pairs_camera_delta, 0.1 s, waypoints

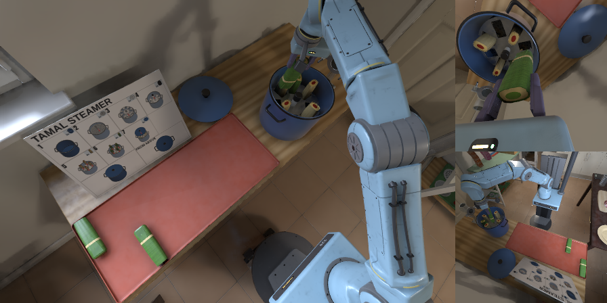R 193 -264 645, -12 34 93, -99 -8 -10, 42. Base. Camera 1655, 8 -37 -93

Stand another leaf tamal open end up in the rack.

position x=-3 y=-8 z=+54 rotation rx=-2.6 ry=+1.1 rz=+1.0 grip=-10 | base forward=-1 left=+0 turn_left=+0.0
